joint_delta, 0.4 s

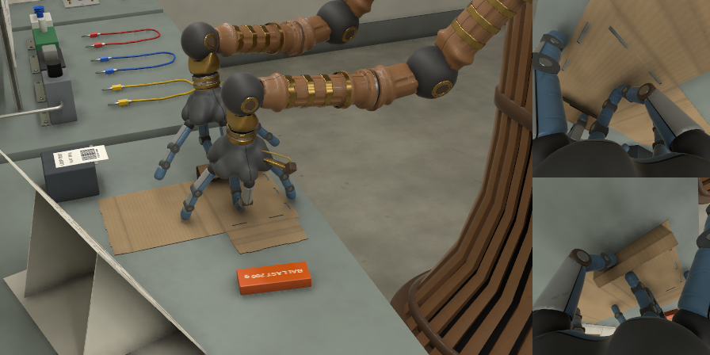R joints 21 33 -44 79 34 -100 -76, 717 -108 37, -4 19 -98, -19 96 19, 31, tips 0 -25 179, 146 0 158, -1 25 179, -145 0 158. L joints -42 33 49 77 -11 -100 -94, 717 41 18, 0 -24 -97, 0 97 -24, 0, tips 0 3 176, 115 0 177, 0 -9 179, -116 0 177. Torso joints 463. Base. Camera 1084 1423 847, -26 -84 -47, -95 32 -4

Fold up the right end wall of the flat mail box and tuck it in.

R498527453484498495394485t500502499i500500500m501497499r500500500 L500498501491500508500500t500482488i501500500m500533476r500500500 B500500500
